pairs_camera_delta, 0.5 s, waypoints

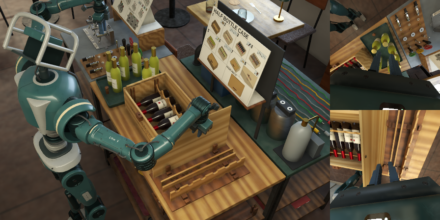R 139 97 1567, -1 54 84, 74 57 -36, 20. L -337 -434 1953, 0 70 72, 26 -69 67, 24. Base. Camera 1483, 0 -70 -72

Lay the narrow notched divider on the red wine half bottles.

R: position x=+66 y=+175 z=+73 rotation rx=-11.0 ry=+12.5 rz=+14.4 | L: position x=+0 y=+0 z=+0 rotation rx=+0.0 ry=+0.0 rz=+0.0 | base forward=+0 left=+0 turn_left=+0.0
